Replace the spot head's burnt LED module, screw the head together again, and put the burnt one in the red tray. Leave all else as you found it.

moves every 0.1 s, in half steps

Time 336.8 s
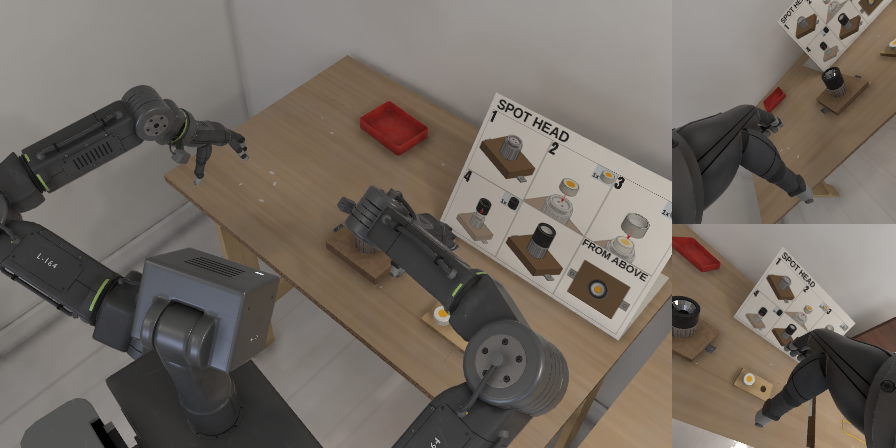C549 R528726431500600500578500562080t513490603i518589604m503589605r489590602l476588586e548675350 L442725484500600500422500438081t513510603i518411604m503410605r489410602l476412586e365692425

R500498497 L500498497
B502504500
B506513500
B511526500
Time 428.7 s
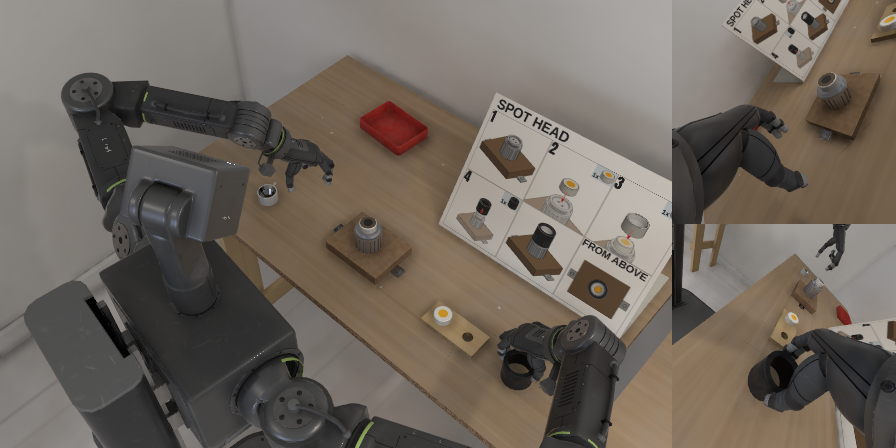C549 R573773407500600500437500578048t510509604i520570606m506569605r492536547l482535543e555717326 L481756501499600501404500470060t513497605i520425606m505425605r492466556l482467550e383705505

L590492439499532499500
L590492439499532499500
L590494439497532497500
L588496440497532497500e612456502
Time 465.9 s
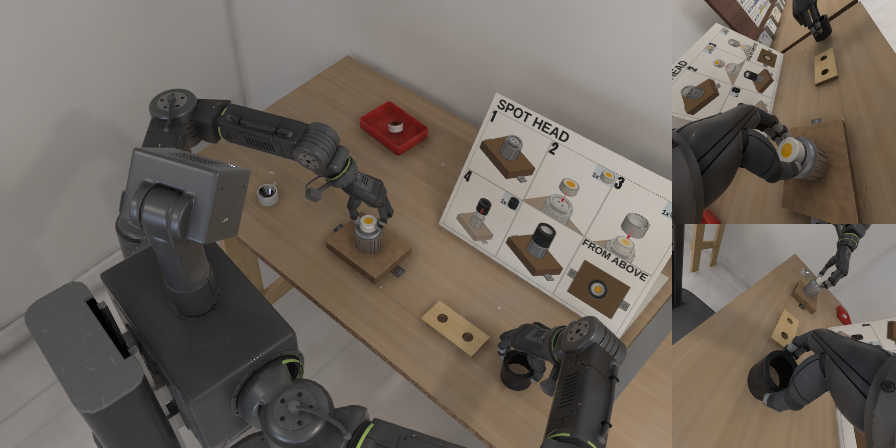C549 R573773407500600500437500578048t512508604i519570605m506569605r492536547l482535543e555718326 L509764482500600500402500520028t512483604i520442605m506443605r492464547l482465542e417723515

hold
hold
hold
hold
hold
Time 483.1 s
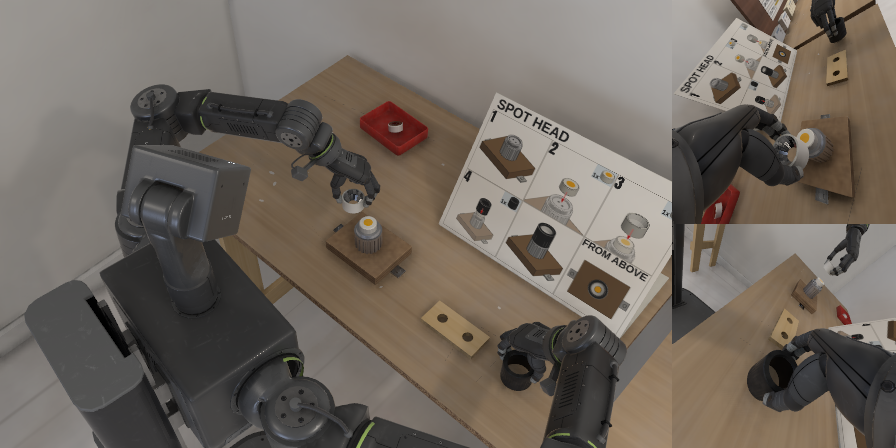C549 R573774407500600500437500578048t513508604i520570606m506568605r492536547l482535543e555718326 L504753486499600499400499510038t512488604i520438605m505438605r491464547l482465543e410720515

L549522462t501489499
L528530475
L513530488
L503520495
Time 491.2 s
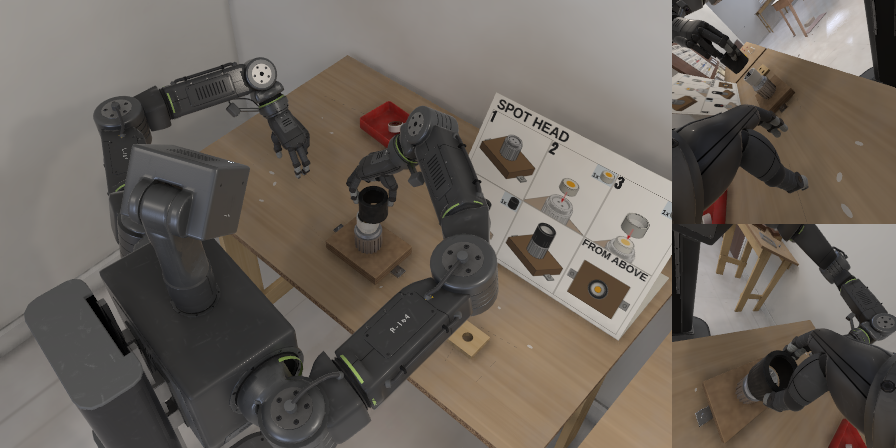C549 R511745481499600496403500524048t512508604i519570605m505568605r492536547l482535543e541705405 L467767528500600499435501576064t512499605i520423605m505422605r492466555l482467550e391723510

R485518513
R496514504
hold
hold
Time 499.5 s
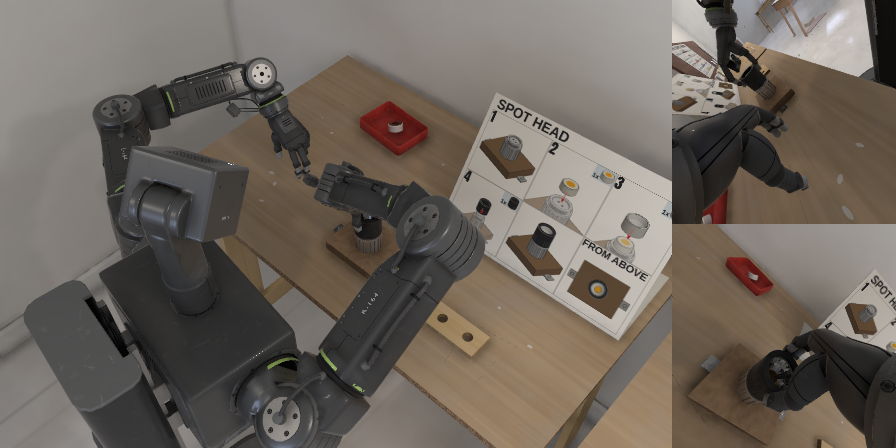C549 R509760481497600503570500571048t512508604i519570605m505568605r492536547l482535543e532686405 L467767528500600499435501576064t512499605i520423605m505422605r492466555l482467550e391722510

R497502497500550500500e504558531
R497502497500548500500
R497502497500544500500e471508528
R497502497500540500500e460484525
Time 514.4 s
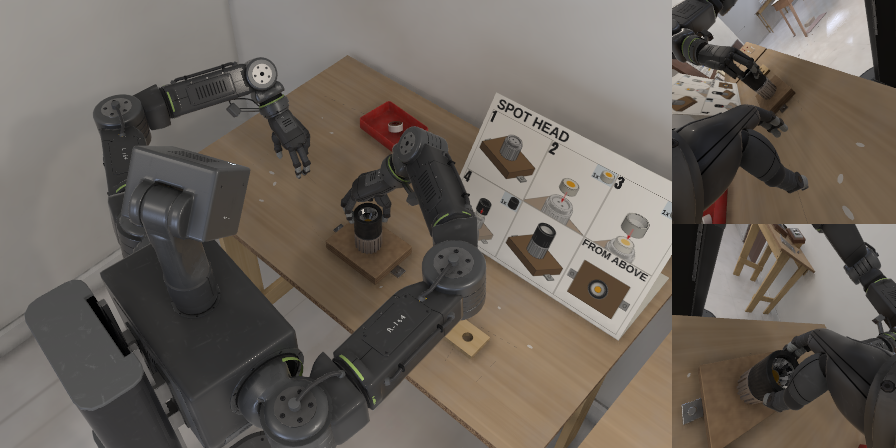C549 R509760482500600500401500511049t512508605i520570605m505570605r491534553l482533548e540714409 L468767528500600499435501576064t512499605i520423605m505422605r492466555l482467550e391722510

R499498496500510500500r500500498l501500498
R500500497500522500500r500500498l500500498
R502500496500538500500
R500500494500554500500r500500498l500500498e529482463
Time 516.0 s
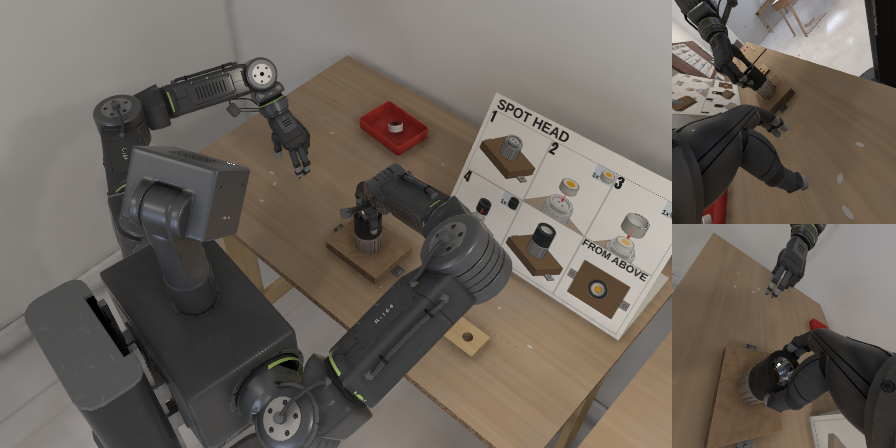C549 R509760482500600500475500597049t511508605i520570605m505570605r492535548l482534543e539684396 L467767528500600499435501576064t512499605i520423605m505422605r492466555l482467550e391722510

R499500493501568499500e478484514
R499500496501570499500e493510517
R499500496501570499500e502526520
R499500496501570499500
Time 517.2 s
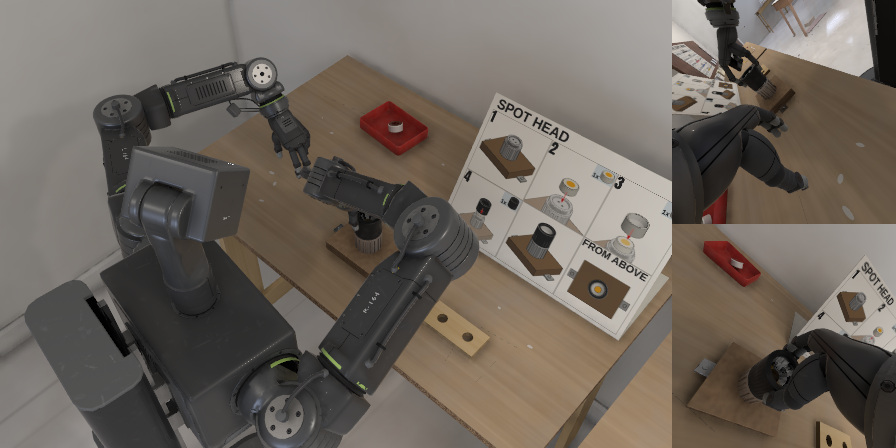C549 R509760481500600500583500556049t513509605i520571606m505570605r492535547l482535542e531690409 L468767528500600499435501576064t512499605i520423605m505422605r492466555l482467550e391722510

R500500497501552499500e453490531
R499500499501538499500e456482523
R500500497499522499500
hold
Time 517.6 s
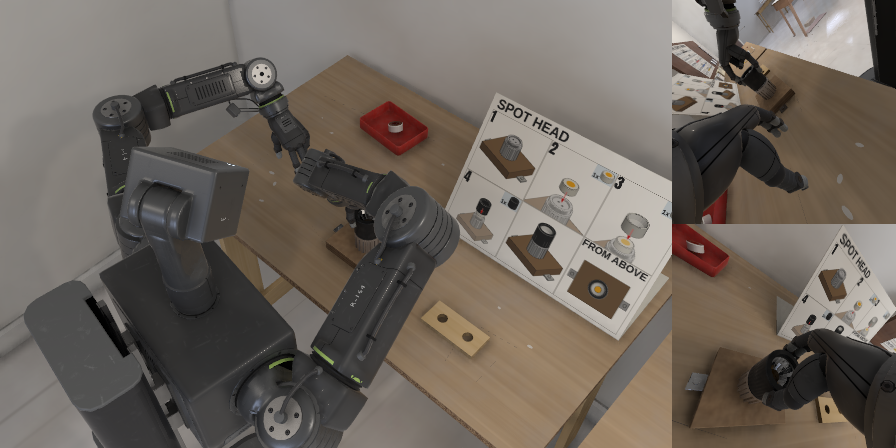C549 R509760481500600500594500535049t513509605i520571606m505570605r492535547l482535542e525688413 L467767528500600499435501576064t512499605i520423605m505422605r492466555l482467550e391722510

Rt501521497r500501500
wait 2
Rt500516498i499491499m500491498
R500500497500498500500t500506500i500497500m500497500
R500500497500488500500t500499500i500501500m500501500
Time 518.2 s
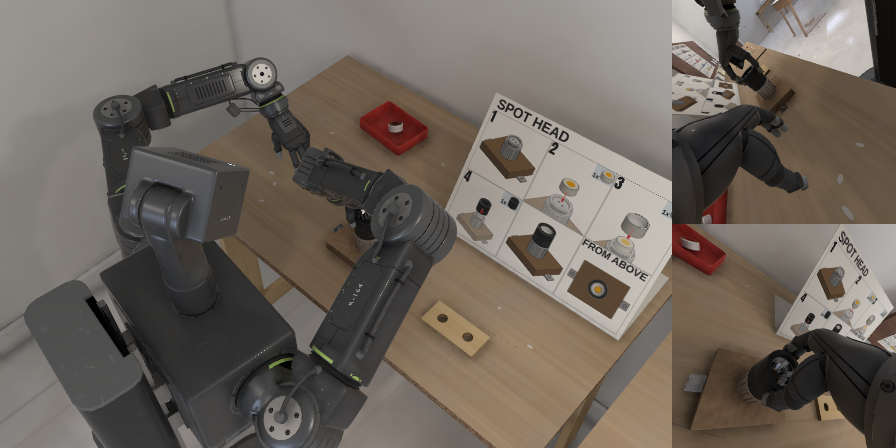C549 R509761481500600500595500532049t513508605i520570605m505569605r492536547l482535542e524688414 L467767528500600499435501576064t512499605i520423605m505422605r492466555l482467550e391722510

R499500496500472500500t500499500i500502500m500502500e529514487
R499500496501450501500t500499500i500502500m500502500e555534475
R500500497501432501500t500498500i500502500m500502500e573546465
R500498497501420501500t500495500i500505500m500506500r500499501l500500501e573546456
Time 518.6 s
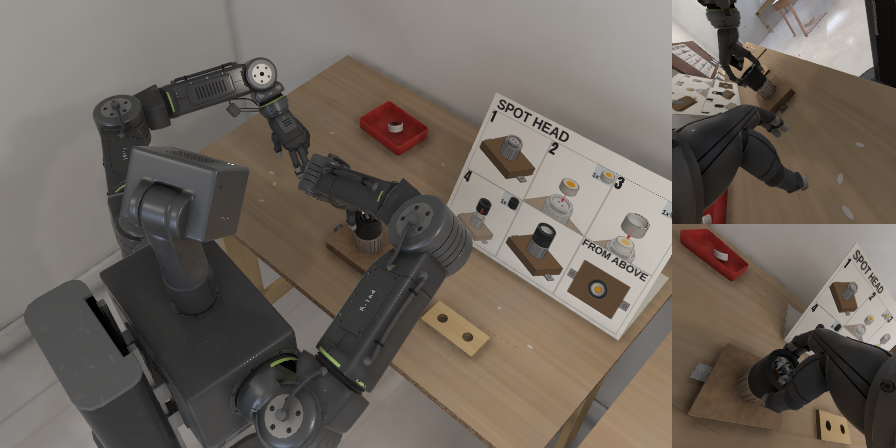C549 R509761481500600499584500554054t513506605i520573605m505572606r492536547l482535542e531692410 L468767528500600499435501576064t512499605i520423605m505422605r492466555l482467550e391722510

R500498497500416500500t500490500i500511500m500512500r500498503l500499503
R499498499501414499500i500508500m501510500r500499503l500498505
R499498499503412500500t499494500r500499506l500499504
R500498497501412501500l500500502
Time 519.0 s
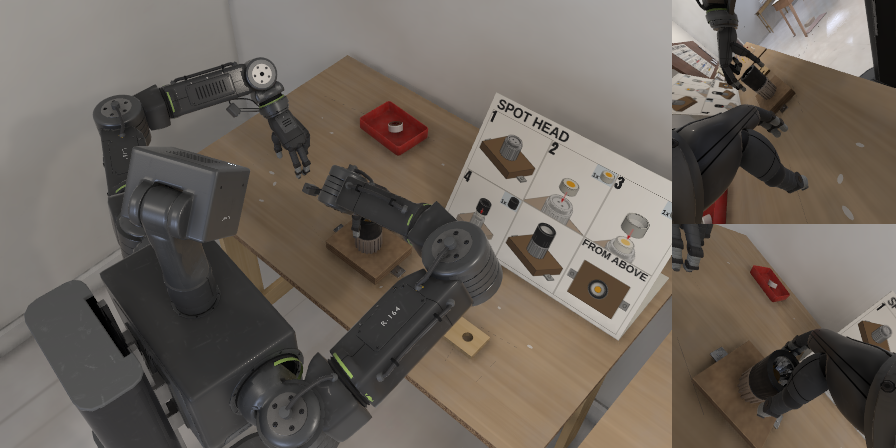C549 R509761481501600499554500584073t513497605i520583606m505582606r492535550l482533546e541697402 L467767528500600499435501576064t512499605i520423605m505422605r492466555l482467550e391722510

R500496497501412501500l501500501e539516457
R500498497501412501500r500500502l501500501
R501498499501412501500
R501498499501414501500r500500501l500500501
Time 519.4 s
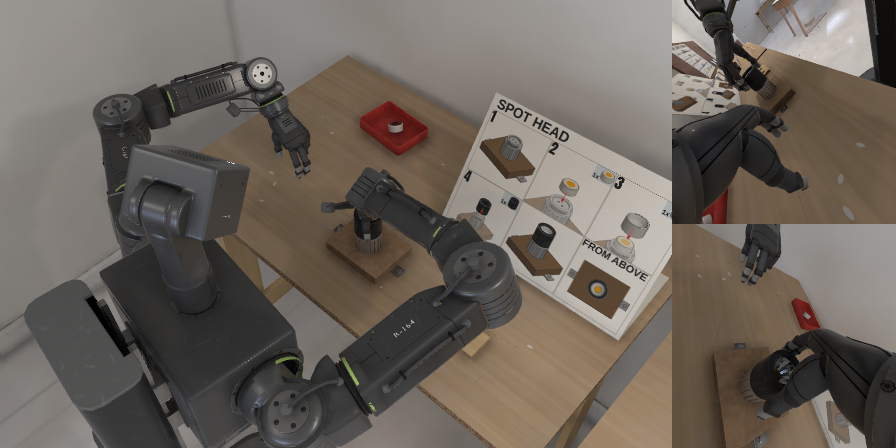C549 R509761481501600499500501600074t512496605i520582606m506583606r492534554l482533548e547700395 L468767528500600499435501576064t512499605i520423605m505422605r492466555l482467550e391721510

R501498499501414501500r500500501l500500501
R500498500501414501500l500500502
R500498500501412501500
R500498500501412501500
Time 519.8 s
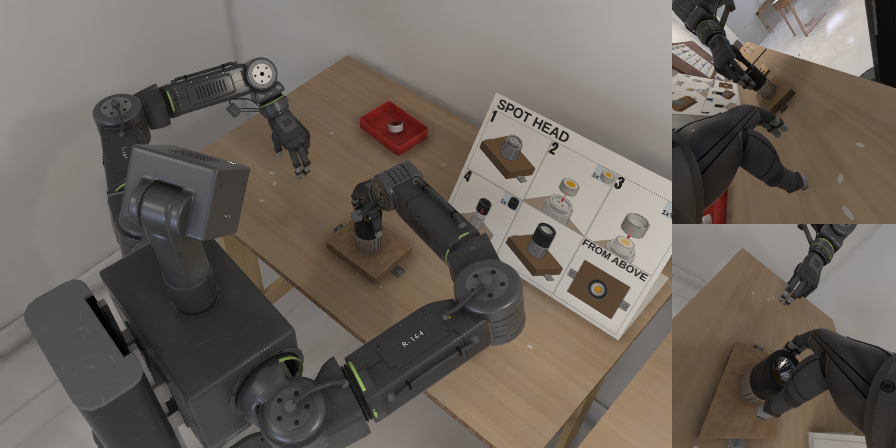C549 R509760482501600499452501588074t512496605i520582606m506583606r492534555l482533550e550708394 L468767528500600499435501576064t512499605i520423605m505422605r492466555l482467550e391721510

R499498499501412501500
R499498499501412501500e476550540
R499498499501412501500e467532551 Le505502503
R499498499501414501500e459512556 Le504502502
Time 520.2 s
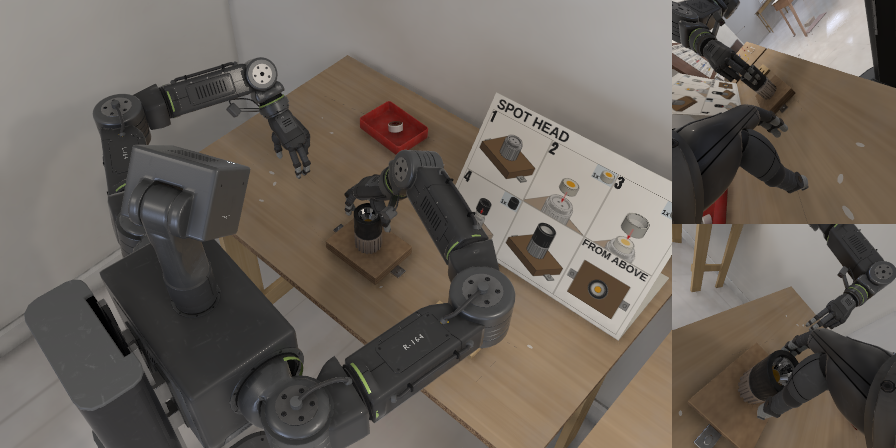C549 R509761482500600500416500554074t512496605i520582606m506583606r492534555l482533550e547717400 L468767528500600499435501576064t512499605i520423605m505422605r492466555l482467550e391722510

R499498499501420501500e454490557
R499498499500434500500e455478551
R499498499501452499500
R500498497501472499500e476486524
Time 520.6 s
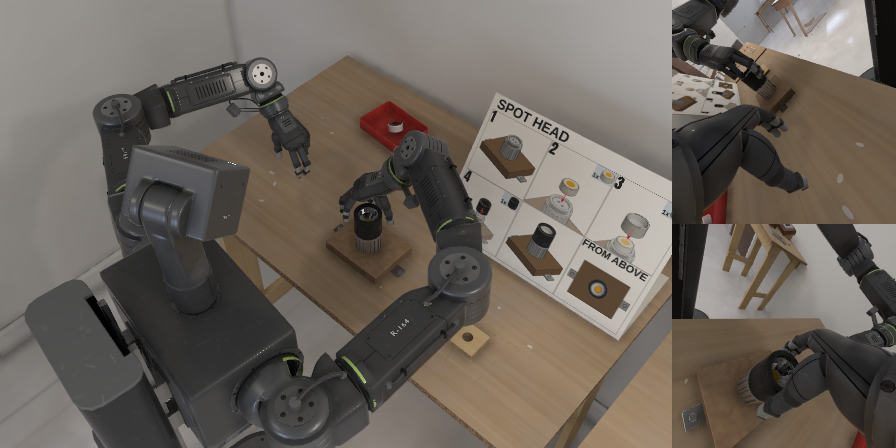C549 R509761482499600500401499516074t512496605i520582606m506583606r492534555l482533550e541715408 L467767528500600499435501576064t512499605i520423605m505422605r492466555l482467550e391722510

hold
hold
hold
hold
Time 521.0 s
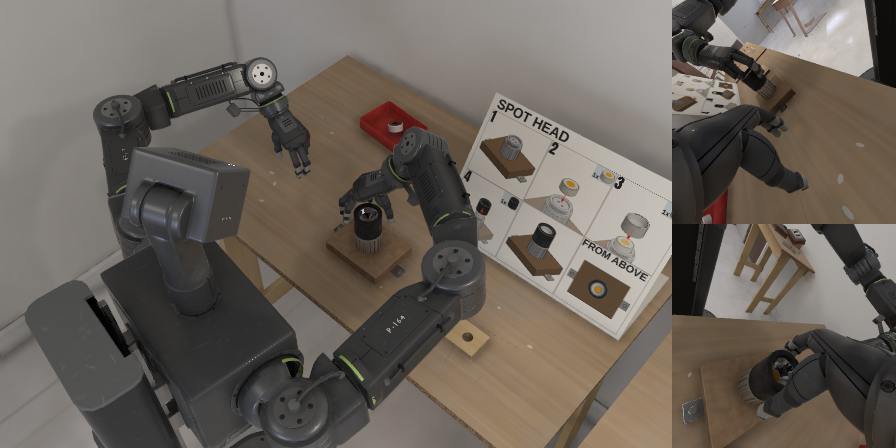C549 R509760482500600500401500511074t512496605i520582606m506583606r492534555l482533550e539714409 L467767528500600499435501576064t512499605i520423605m505422605r492466555l482467550e391722510

Rt500501500i500498500m500498500
Rt500504500i500496500m500496500
Ri500496500
Ri500496500m500496500
Rt500503500i500496500m500496500
Rt500503500i500496500m500495500
Ri500496500m500495500
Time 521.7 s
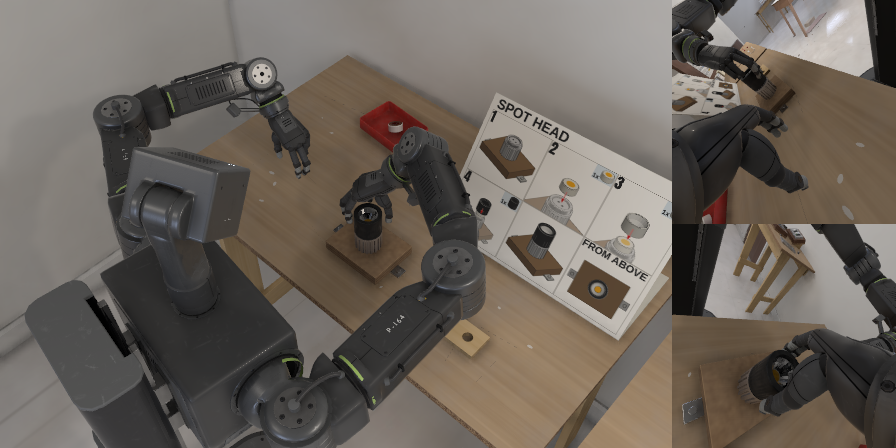C549 R509760482500600500401500511062t513501605i520575606m505576606r492534555l482533550e539714409 L468767528500600499435501576064t512499605i520423605m505422605r492466555l482467550e391722510

Rt500503500i500496500m500495500
Ri500496500m500495500
Rt500503500i500496500m500495500
Ri500501500m500498500
Rt500503500i500501500m500500499
hold
Rt500503500
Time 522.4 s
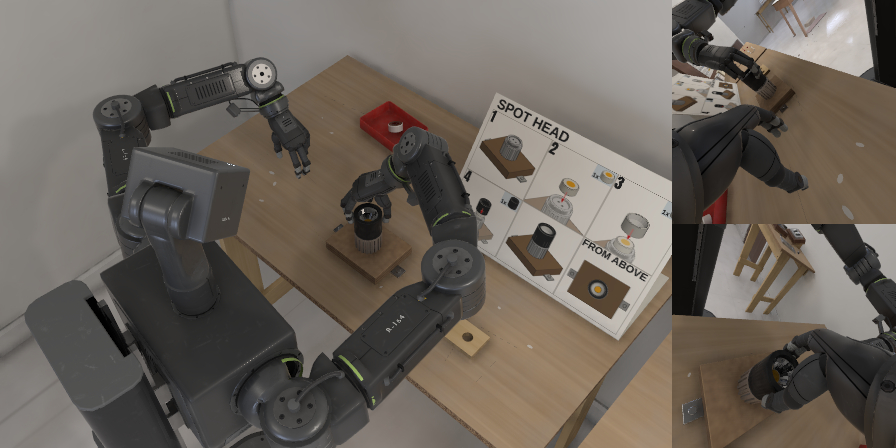C549 R509760482500600500401500511054t513506605i520573606m505572605r492534555l482533550e539714409 L467767528500600499435501576064t512499605i520423605m505422605r492466555l482467550e391722510

hold
Rt500503500
Ri500498500m500498500
Rt501511499i499494500m500494500r500500498l500500498
Rt501519498i499490500m500490499
Rt501520497i499490499m500489498r500500497
Rt501521497i499489499m500488498l501500498
R499498496500506500500t502521497i499489499r500500498
R499498496500516500500r500500498l501500498
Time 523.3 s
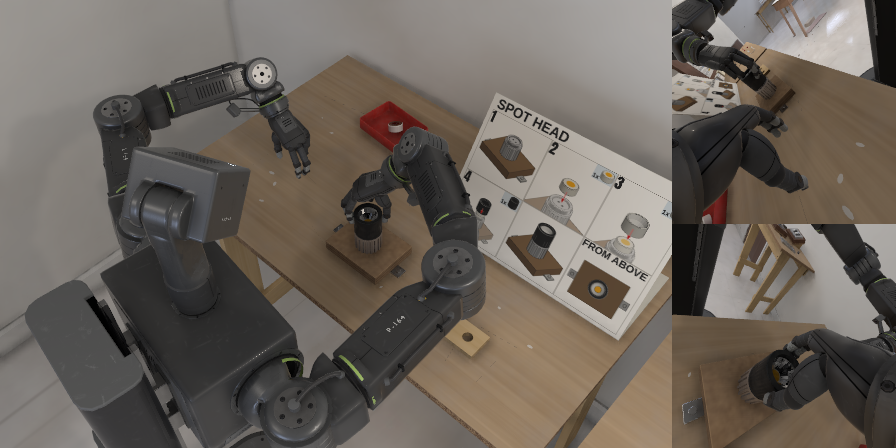C549 R509760482500600500401500511049t512509605i520571605m506570605r492534552l483533547e540714409 L468767528500600499435501576064t512499605i520423605m505422605r492466555l482467550e391722510

R499498496500530500500r500500498l500500498
R499498496500546500500
R499498496500558500500r500500498l500500498e531478462
R499498496500566500500
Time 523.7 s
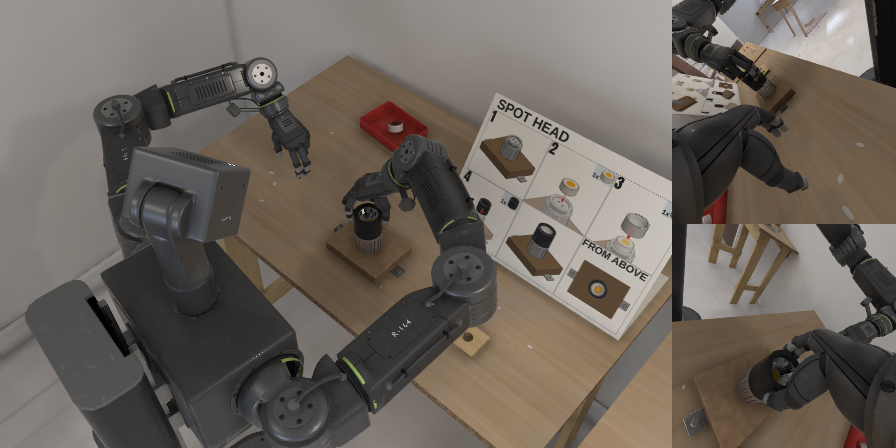C549 R509761482500600500406500533049t512509605i520571605m506570605r492534550l482533545e544712404 L468767528500600499435501576064t512499605i520423605m505422605r492466555l482467550e391722510

R499498496501568501500
R499500496501568501500t503522496m499489498r499501498l500501499
R499500496501568501500e509446468
R499498496500568500500
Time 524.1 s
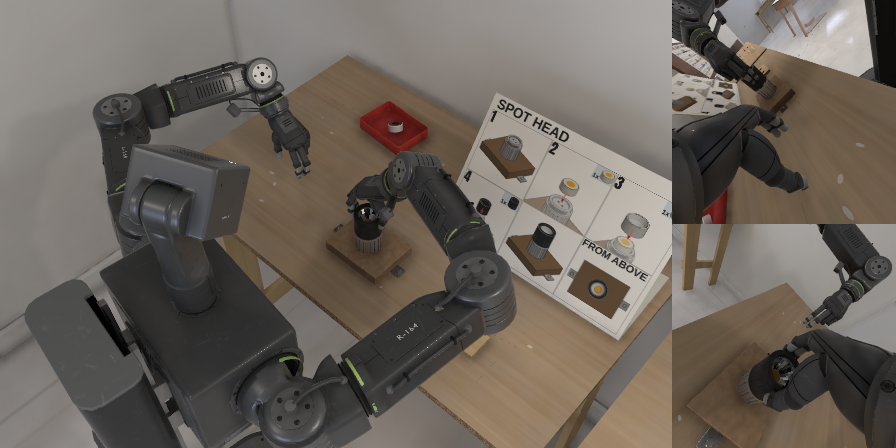C549 R509761482500600500423500563049t512508605i520570605m505570605r492534548l482534544e547705397 L468767528500600499435501576064t512499605i520423605m505422605r492466555l482467550e391721510

R499498496500568500500
R497498494500568500500
R497498494500568500500t502522497r500501499l500501499e462412499
R497498494500568500500e453416507
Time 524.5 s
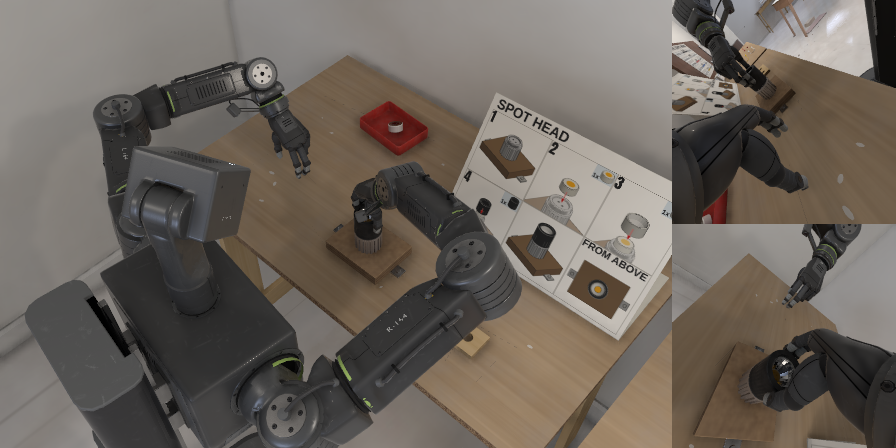C549 R509761482500600500453500588049t512509604i520571605m505570605r491535548l482534544e544691395 L468767528500600499435501576064t512499605i520423605m505422605r492466555l482467550e391722510

R499498496500568500500e451428511
R499500496500568500500e457446515
R499500496501568499500e471472515
R499500496501568499500e486498515
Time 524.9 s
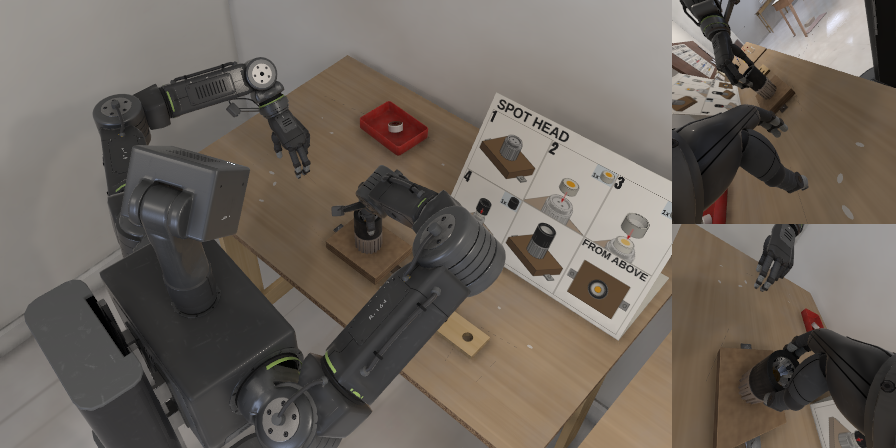C549 R509761482500600500495500600049t512509604i520571605m505570605r491536547l482535543e537681397 L467767528500600499435501576064t512499605i520423605m505422605r492466555l482467550e391722510

R499500496501568499500e499520517
R499500496501570499500e502528523
R500500497500570500500
R500500497500570500500
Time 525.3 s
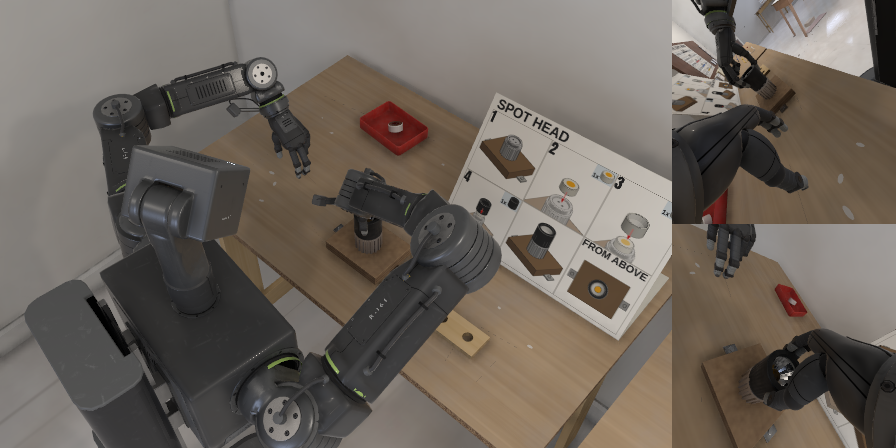C549 R509761481500600500529500596049t512509605i520571605m505571605r491536547l482535543e536684400 L468767528500600499435501576064t512499605i520423605m505422605r492466555l482467550e391721510

R499500496499568499500
R499500496499568499500e468512539
R497500497499568499500e479530540
R497500497499570499500e488548540
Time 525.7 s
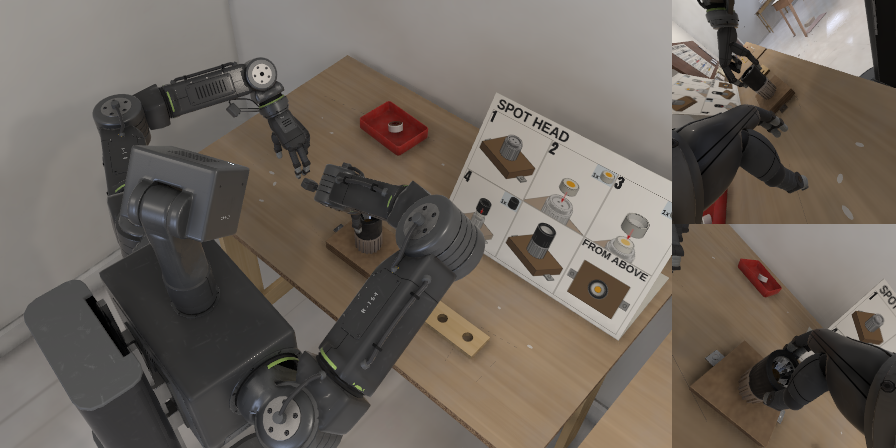C549 R509761481500600500563500577049t513509605i520571605m505570605r491536547l482535543e532685405 L467767528500600499435501576064t512499605i520423605m505422605r492466555l482467550e391722510

R500500497500568500500e489556542
R500500497500566500500e472530541
R500500497499558499500e457502536
R500500497499544499500e453484528
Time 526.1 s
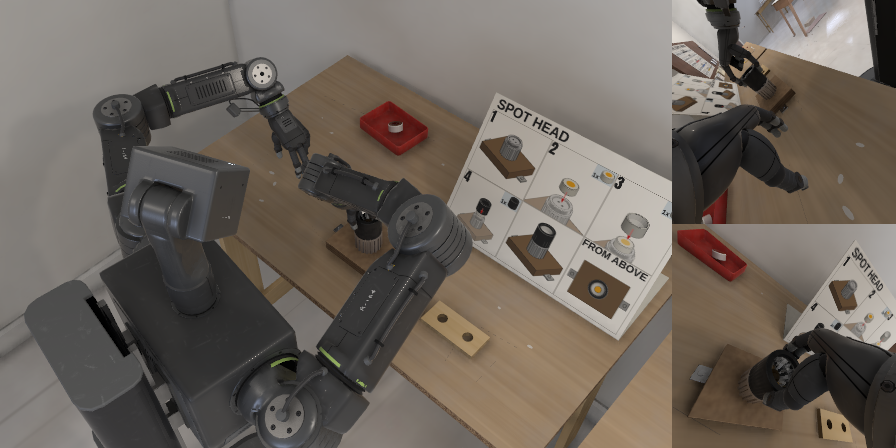C549 R509761481500600500590500544049t513509605i520571605m505570605r491536547l482535543e528690412 L468767528500600499435501576064t512499605i520423605m505422605r492466555l482467550e391722510

R500500497500530497500
hold
hold
hold
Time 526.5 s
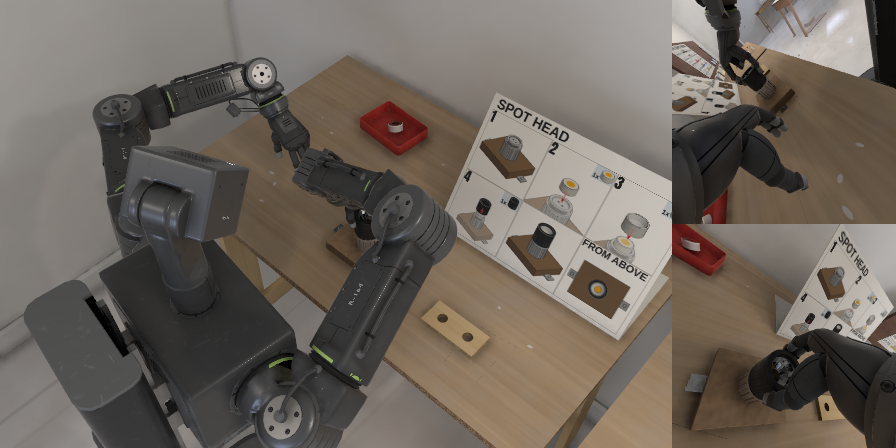C549 R509761481501600500595499532049t513509605i520571605m505570605r491536547l482535543e524688414 L467767528500600499435501576064t512499605i520423605m505422605r492466555l482467550e391722510

hold
Rt501511499i499495500m500494499
R500498497499498501500t500501500i500500501m500499500
R500498497499488501500t500499500i500501500m500501500
R500498497500472500500t500499500i500502500m500502500e528512486
R499498496500450500500t500499500i500502499m500503500e554532473
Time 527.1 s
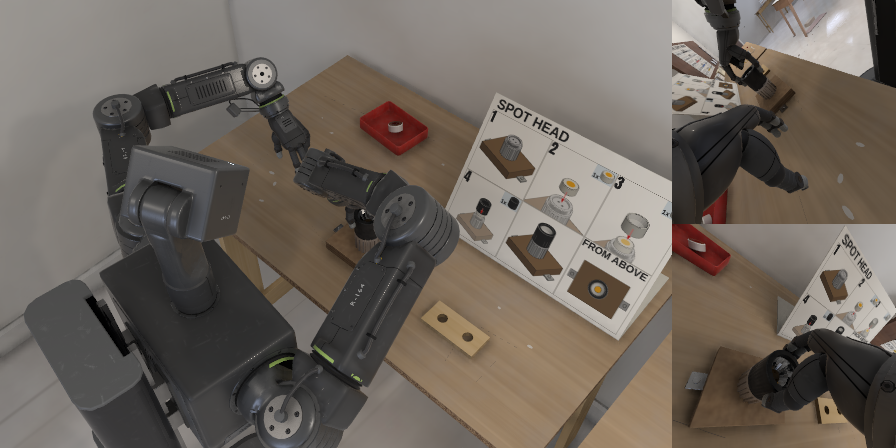C549 R509761481500600499594500535052t513507605i520572606m505571605r491536547l482535543e526689413 L468767528500600499435501576064t512499605i520423605m505422605r492466555l482467550e391722510

R499498496501432501500t500498500i500503500m500503500e572544463
R500498497501420501500t500492500i500508500m500508500r500500502l500499503e575544455
R500498497501414501500t500490500i500510500m500510500r500499503
R500500497501412499500i500507500r500499506l501498505
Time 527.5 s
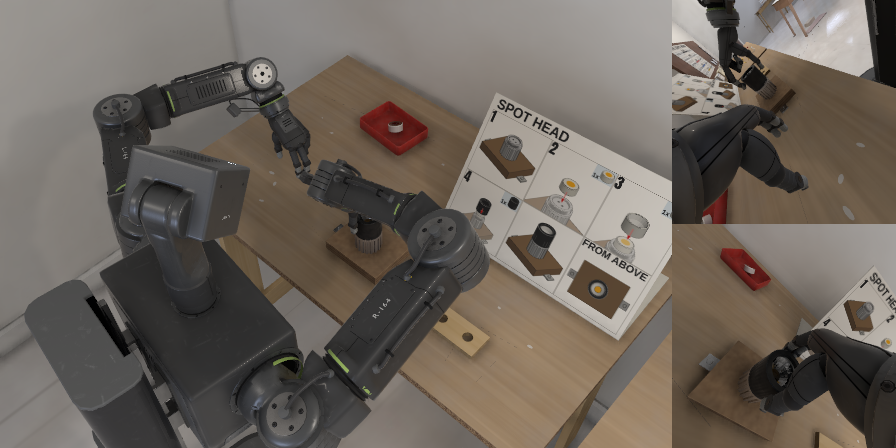C549 R509761481500600499573501568062t513502605i520578606m505577605r491536548l482535544e537695406 L468767528500600499435501576064t512499605i520423605m505422605r492466555l482467550e391721510

R500500497501412499500m501504500r500499505l500500503
R500498497501412501500
R500498497501412501500l500500501e538518455
R499498499501412501500r500500502l500500501
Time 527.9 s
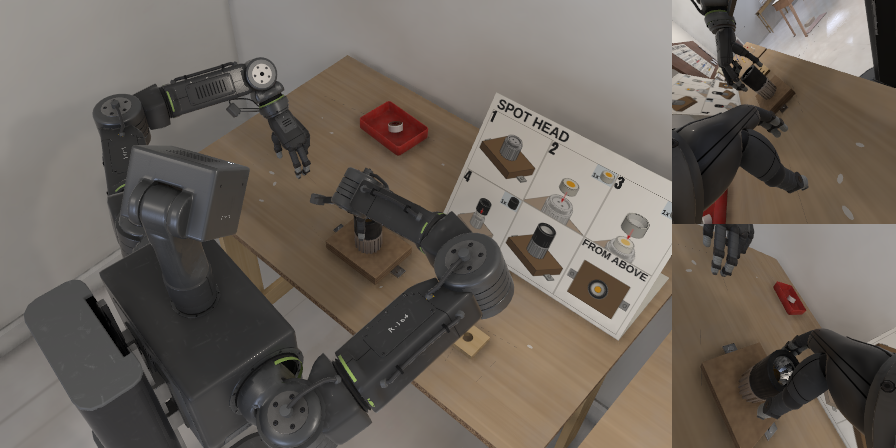C549 R509761481501600499525501597074t513496605i520583605m506583605r491534553l482534548e545698398 L467767528500600499435501576064t512499605i520423605m505422605r492466555l482467550e391721510

R500498500501412501500
R500498500501414501500l500500501
R500498500501414501500l501499502
R501498499501414501500
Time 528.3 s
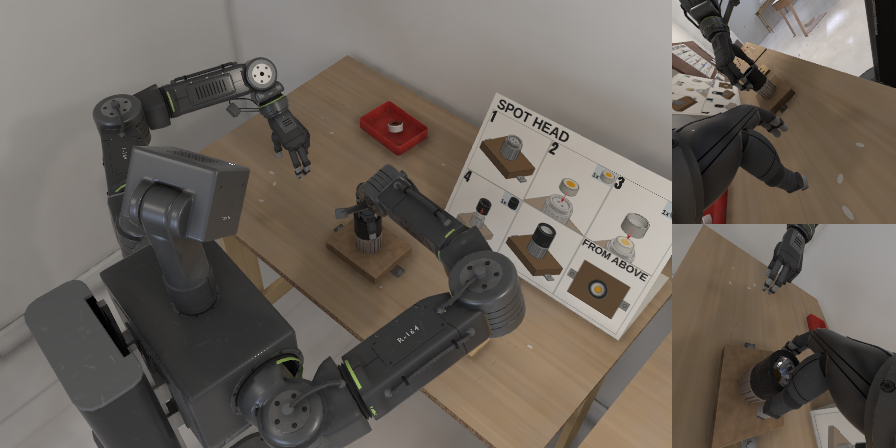C549 R509761482501600499475501597074t513496605i520583606m506583605r491534555l482534549e549703394 L467767528500600499435501576064t512499605i520423605m505422605r492466555l482467550e391722510

R501498499501412501500
R501498499501412501500
R499498499501412501500
R499498499501412501500e476548543
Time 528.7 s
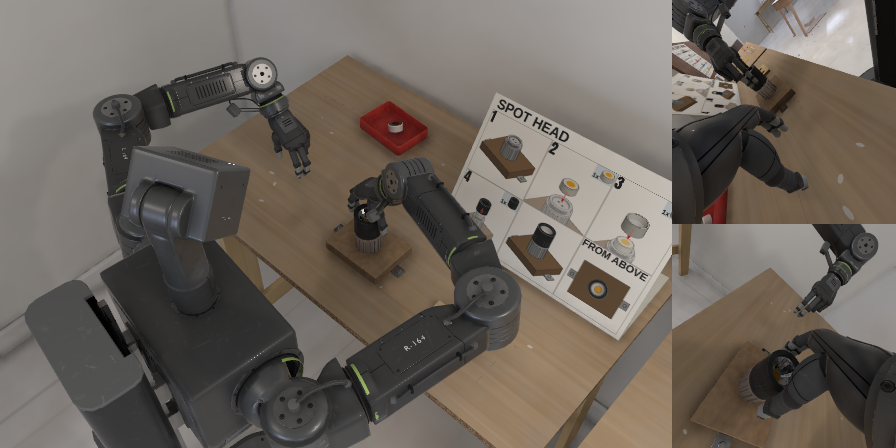C549 R509761482501600499437501577074t513496605i520583606m506583605r492534555l482533550e549714396 L468767528500600499435501576064t512499605i520423605m505422605r492466555l482467550e391722510

R499498499501412501500e466530552
R499498499501414501500e458510559
R499498499501420501500e454492557
R499498499501434501500e456480550
